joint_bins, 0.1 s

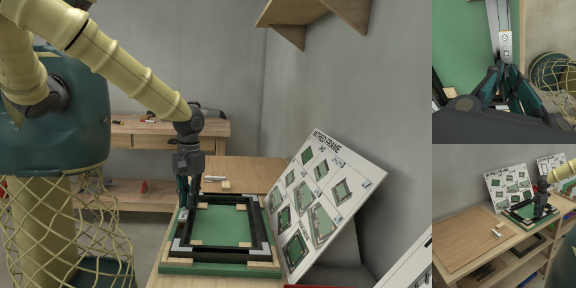R joints 137 48 22 117 -73 -53 -29, 641 -352 932, 1 -1 -100, -96 28 -1, 13. Torso joints 655. Camera 814 -1078 1294, -13 96 -25, 99 14 3

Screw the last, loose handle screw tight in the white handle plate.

127 132 131 130 126 124 88 30 128
